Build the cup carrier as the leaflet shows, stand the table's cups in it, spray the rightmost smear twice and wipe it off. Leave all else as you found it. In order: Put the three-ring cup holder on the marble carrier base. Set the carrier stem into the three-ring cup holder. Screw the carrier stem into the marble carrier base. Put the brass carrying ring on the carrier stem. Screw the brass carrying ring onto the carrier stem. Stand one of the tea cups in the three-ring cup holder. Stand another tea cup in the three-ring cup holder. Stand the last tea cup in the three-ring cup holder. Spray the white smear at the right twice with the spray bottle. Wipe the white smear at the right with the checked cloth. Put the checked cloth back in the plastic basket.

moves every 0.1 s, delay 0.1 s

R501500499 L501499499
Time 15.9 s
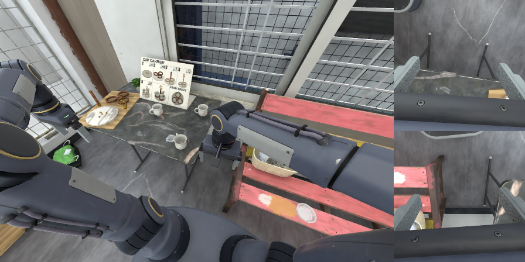C548 R520614311500600500404500528110e561533248 L387597329500600500404500528110e435535267 E516547

E490500
E468501
E445502
E434503
E445503
hold
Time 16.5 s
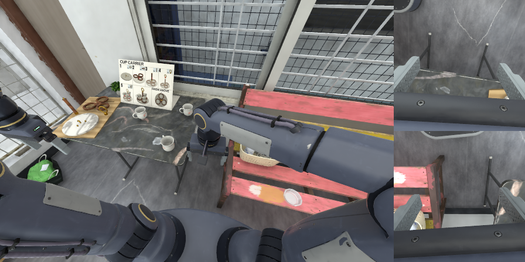C548 R506614313500600500401500511110e557533258 L372597309500600500401500511110e429535256 E507548

hold
hold
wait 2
R501499499
hold
B500502500
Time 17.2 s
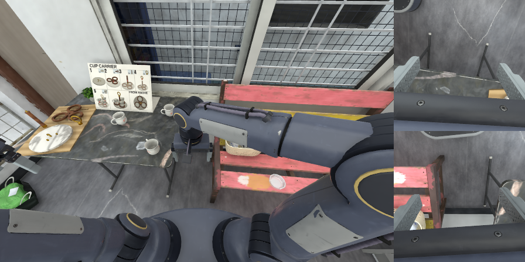C548 R496614313500600500400500500110e553532265 L363596293500600500400500500110e427535247 E500548

B501507500
B501514499
B502522498
B502528498
B503535498
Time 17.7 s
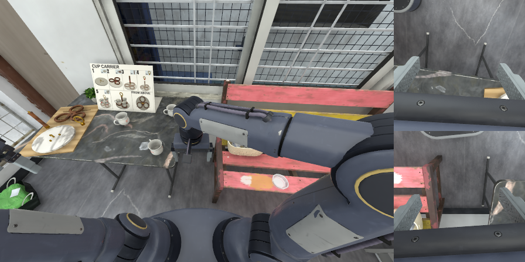C548 R496614313500600500400500500110e554532265 L363596293500600500400500500110e428535247 E500548

B503541497
B504548497
B504553497
B505558496
B505562496
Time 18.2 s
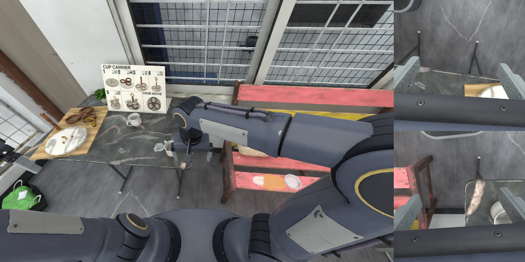C548 R496614313500600500400500500110e556532265 L363596293500600500400500500110e429535247 E500548

B506567495
B506570495
B506573495
B506575496
B506576495
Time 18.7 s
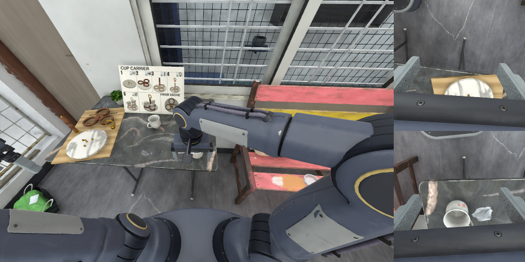C548 R496614313500600500400500500110e557532265 L363596293500600500400500500110e430535247 E500548

B507578495
B507577495
B507577495
B506576495
B506574495
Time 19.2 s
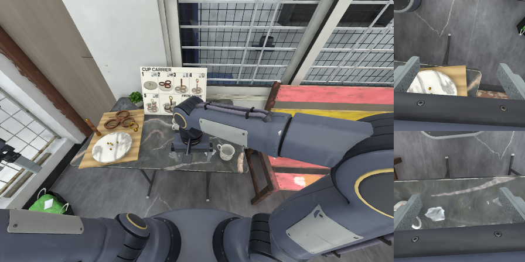C548 R496614313500600500400500500110e557532265 L363596293500600500400500500110e431535247 E500548

B506573495
B506570495
B505565496
B505561496
B505558496
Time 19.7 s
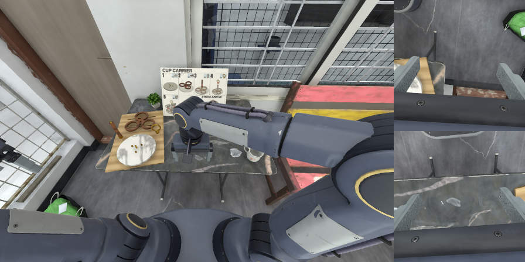C548 R496614313500600500400500500110e557532265 L364596293500600500400500500110e430535247 E500548

B505552496
B504547497
B503540498
B502534498
B502527498
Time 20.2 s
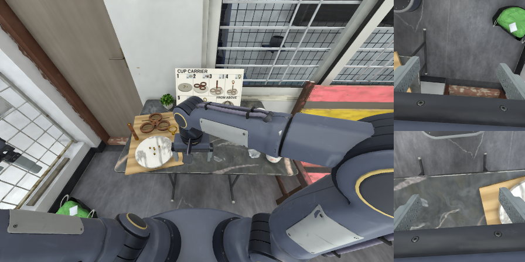C548 R497614313500600500400500500110e556532265 L364596293500600500400500500110e429535247 E500548

B502520498
B501514499
hold
hold
hold
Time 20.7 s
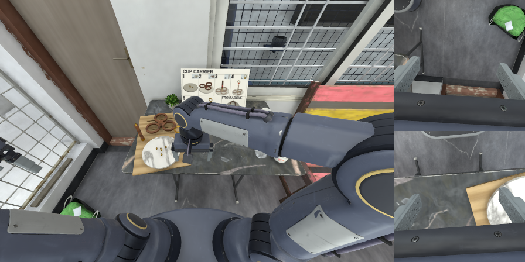C548 R497614313500600500400500500110e554532265 L364596293500600500400500500110e427535247 E500548

hold
hold
R507499502500501500500 L504499506500500500460
R516499506 L508499514500499500460
R528500511500503500500 L514499527500499500460
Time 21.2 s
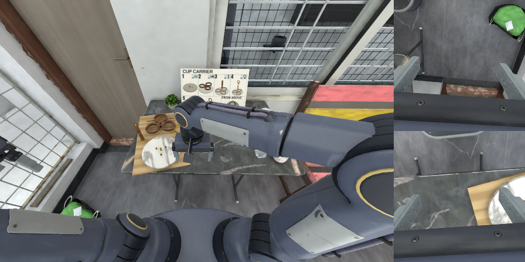C548 R498614314500600500400500500110e554532265 L364596295500600500400500500110e427535247 E500548

R537500515500504500500 L518498537500498500500
R545500519500505500500 L522497545500498500461
R548500521500505500500 L523497547500498500500
R550500522500505500500 L522499548501498500500
R551500522500506500500 L522500549501498500500
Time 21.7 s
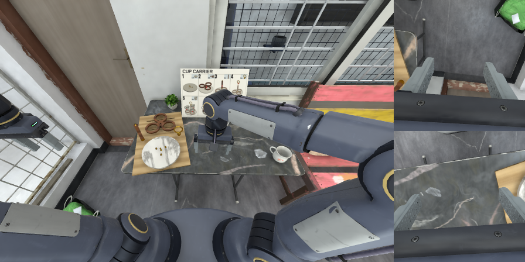C548 R518614323500600500400500508110e562533264 L374596316500600499400500496069e420537252 E500548

R548499521500506500500 L522500548500498501500
R547498520501505500500 L523500549500498500500
R547499521501505500500 L524500548501498500500
R549501519500505500500 L525501546501498500500
R550502514500505499500 L527505542501498500500
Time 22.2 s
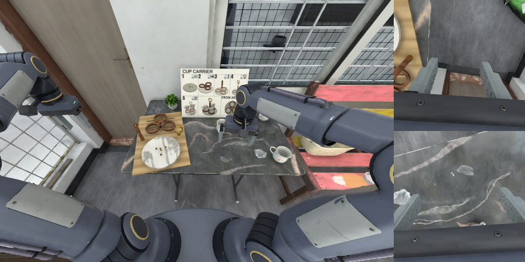C548 R542614334499600500402499517110e568534263 L385596341500600500400500492060e412542266 E500548

R552502508500505499500 L530511539500497500500
R552502501501506500500 L533517533
R554503496501506500500 L535521529501498500500
R553504493500505500500 L537524527501498500500
R553503491500505499500 L539525526501497500500e502510523
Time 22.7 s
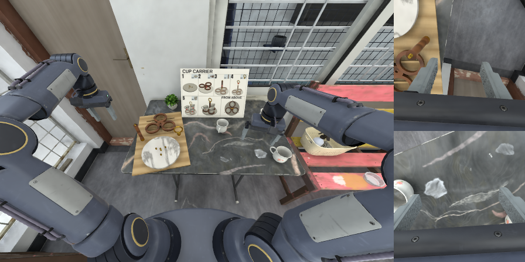C548 R569616336499600500404499527110e573535262 L401604359500600500401500488060e410547280 E500548

R552503491500506499500 L539525525
R552502490500506500500 L538524524501498500500
R553502491500505500500 L539526525500498500500
R551503492500505499500 L539526525500498500500
R549504493500505499500 L539525525500498500500
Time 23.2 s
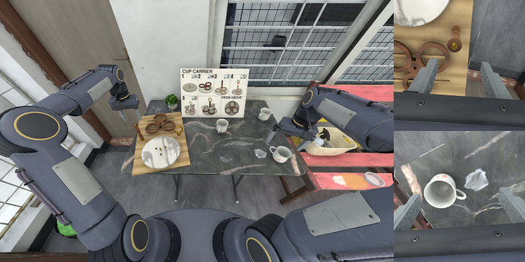C548 R595617332499600500406499535110e576536259 L421617373500600499401500484060e413552293 E500548

R545503493500505500500 L539524525501498500500
R534502494 L537524524501498500500
R522501495500502499500e497500510 L534522522501498500500
R511500497 L526518517
L516511510500499499500
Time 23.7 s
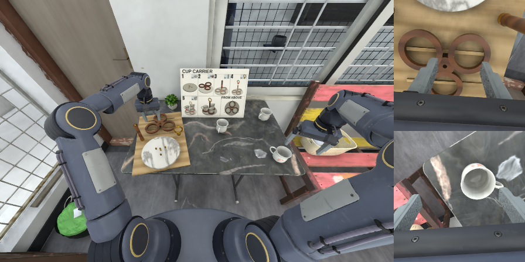C548 R613619330500600500409500541110e576536265 L439630385499600500402499481060e421560308 E500548

L507505504
L503501501
L500499499501500500500
L500499499
hold
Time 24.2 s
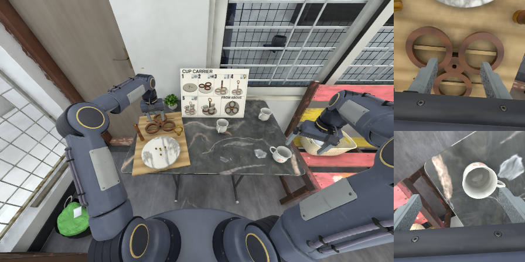C548 R614619330500600500409500541110e576536265 L442632387500600500402500480060e424563311 E500548

hold
hold
hold
R499499498 L499499498
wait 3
L502504501
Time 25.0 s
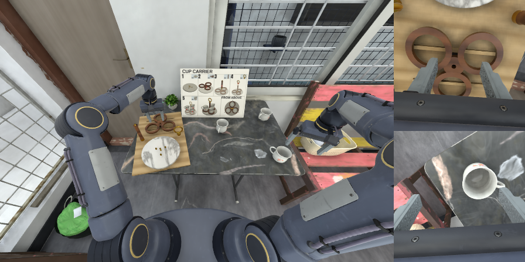C548 R613619329500600500409500541110e576536265 L442632387500600500402500480060e424563311 E500548

L503510502
L503519502
L502524502
L502527501
L501525500
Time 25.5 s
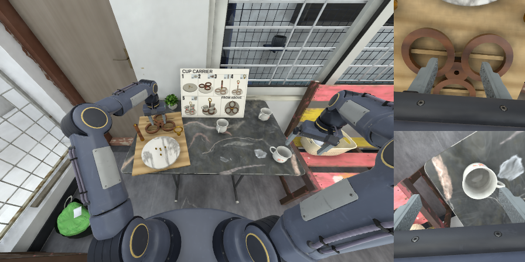C548 R613619329500600500409500541110e576536265 L444640388500600500402500480060e424565313 E500548

L500520499500500500500e496510506
L499513499
L500506499
hold
hold
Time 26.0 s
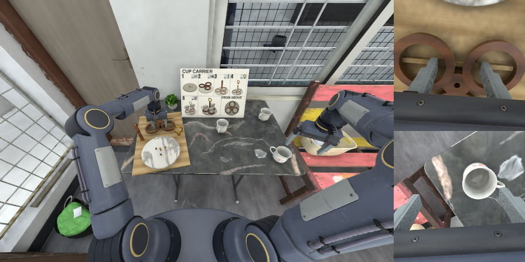C548 R613619329500600500409500541110e576536265 L444648388500600500402500480060e423568315 E500548

hold
L499499500500500500460
L499499499500500500460
L500500499500500500460
hold
L500499499500500500460
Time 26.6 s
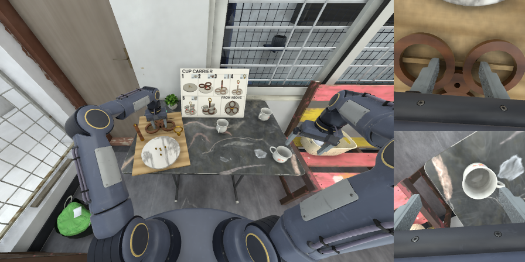C548 R613619329500600500409500541110e576536265 L444648388500600500402500480049e423568315 E500548

L500499499500500500460
L500499499500500500490
L500499500500500500490
L499498499500500500490
L499492499
L499484499
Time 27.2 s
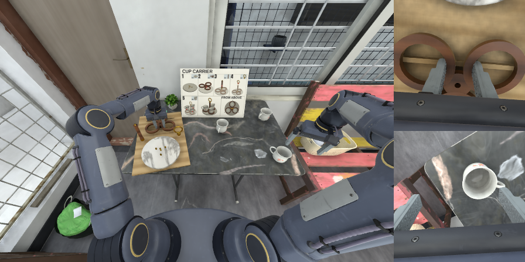C548 R613619329500600500409500541110e576536265 L444648388500600499402500480036e423569316 E500548

L500472500
L500462500
L500456498
L500455495
L501457489
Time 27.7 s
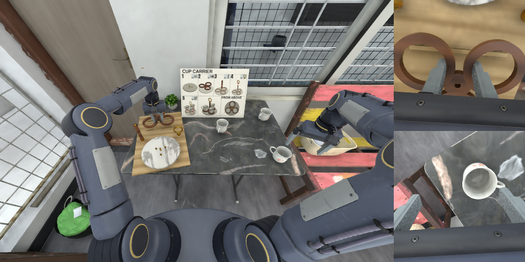C548 R613619329500600500409500541110e576536265 L444633388500600500402500480036e424564313 E500548

L503461481
L505471469
L507479458
L508489451500500500500
L510495449
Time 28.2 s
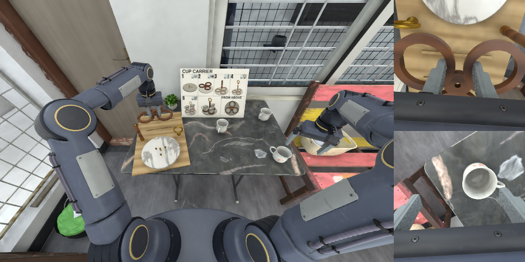C548 R613619329500600500409500541110e576536265 L446616376500600500402500480036e424553301 E500548

L510498449e490481461
L511499449
L510503449
L510509454
L508518462
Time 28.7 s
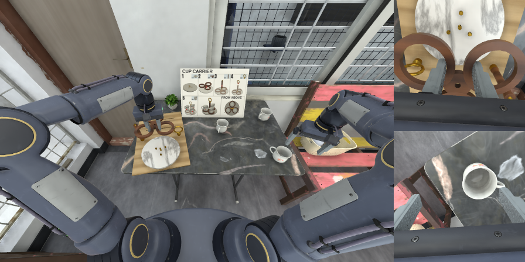C548 R613619329500600500409500541110e576536265 L451616351500600500402500480036e420542280 E500548

L505526471
L503531482
L501531490
L500524496
L499516498
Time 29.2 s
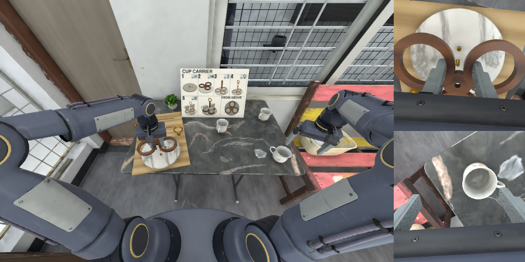C548 R613619330500600500409500541110e576536265 L454629338500600500402500480036e419540274 E500548

R500499499 L500507499
hold
hold
hold
L499503500500501500500
L499507500
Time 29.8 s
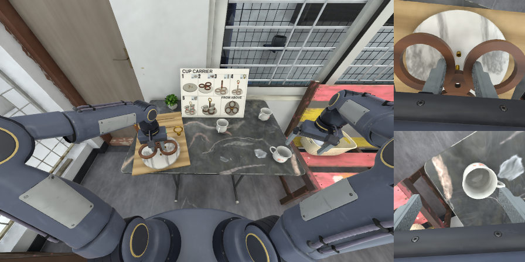C548 R614619330500600500409500541110e576536265 L454633338500600500402500480036e419541276 E500548

L499511500500501500500
L500513501
L500512500
L500509499
L499504499501500500500
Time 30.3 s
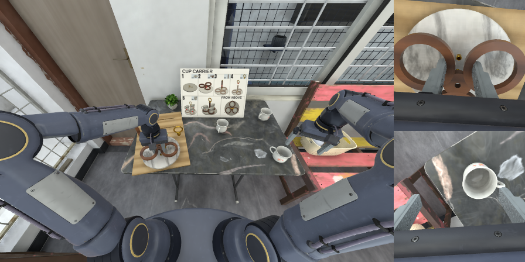C548 R614619329500600500409500541110e576536265 L454639338500600499402500481036e419542279 E500548

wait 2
L500499499
hold
L500502499
L501504499
L501506499
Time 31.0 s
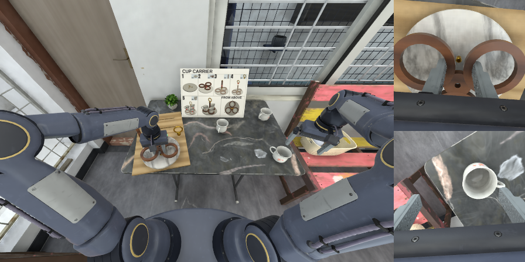C548 R614619330500600500409500541110e576536265 L454640338500600500402500481036e419542280 E500548

L501505499
L500505499
L500505499
L499506500
L499506500
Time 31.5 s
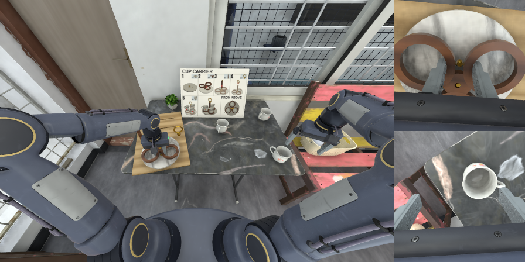C548 R614619330500600500409500541110e576536265 L454643338500600500402500481036e419543282 E500548

L500505500
L500499499
hold
hold
hold
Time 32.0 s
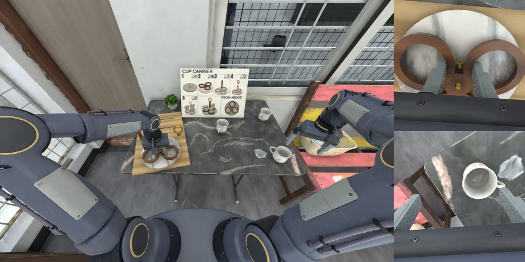C548 R614619330500600500409500541110e576536265 L454645338500600500402500481036e419543282 E500548

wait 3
L500502499499500500500
L500504499
L500505499
L500504499
hold
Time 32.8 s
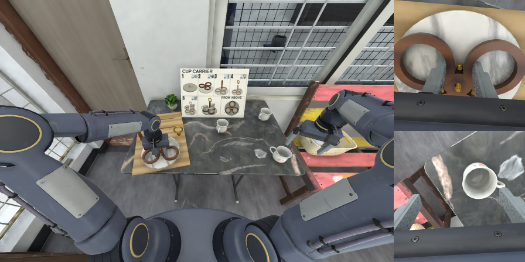C548 R614619329500600500409500541110e576536265 L454646338500600499402500481036e419544284 E500548

hold
L500501499500499500520
hold
hold
hold
hold
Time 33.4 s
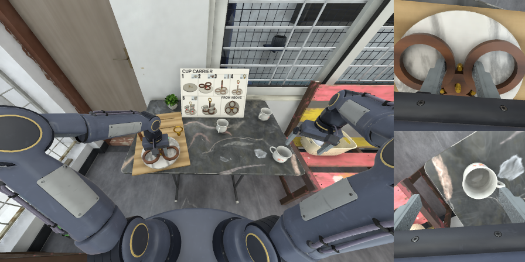C548 R614619330500600500409500541110e576536265 L454647338500600499402500481047e419544284 E500548

hold
L500500500500500500494
L500496499
L500491499
L499480499501500500505
L499471500
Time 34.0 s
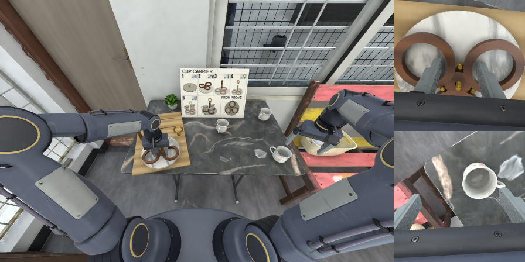C548 R614619329500600500409500541110e576536265 L454644338500600499402500481050e419544283 E500548

L496463503
L491460507
L485457512
L481456517
L476460521
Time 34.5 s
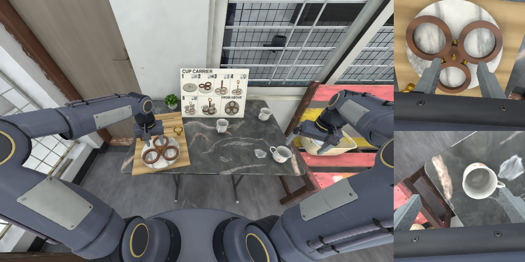C548 R614619330500600500409500541110e576536265 L450625342500600500402500481050e419541275 E500548

L471468523
L465478527
L460488531
L460496532
L461499531
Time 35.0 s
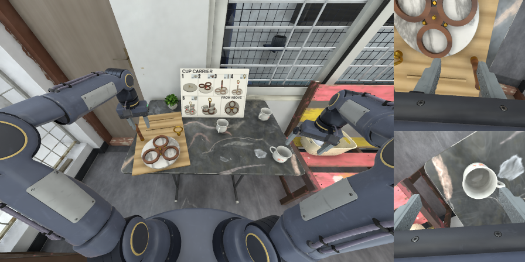C548 R614619330500600500409500541110e576536265 L434612356501600500402500481050e418543279 E500548

L468500525
L477500517
L488500508
L496499503
hold
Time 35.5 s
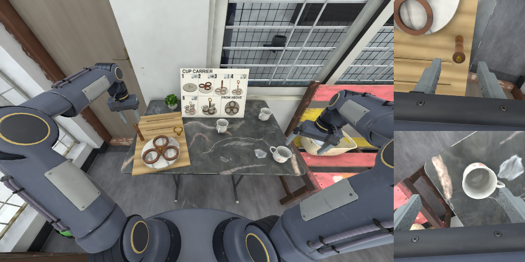C548 R614618329500600500409500541110e576536265 L422612365500600499402500481050e416548287 E500548

hold
L500505499501501500500
L500512499
L500520498
L500526498
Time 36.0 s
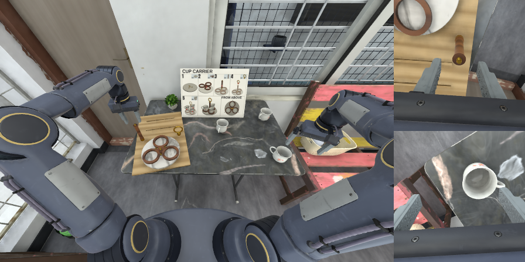C548 R614618329500600500409500541110e576536265 L422616366500600500402500482050e415548288 E500548

L500528499500501501500e494506504
L500527499
L500521499
L500515499
hold
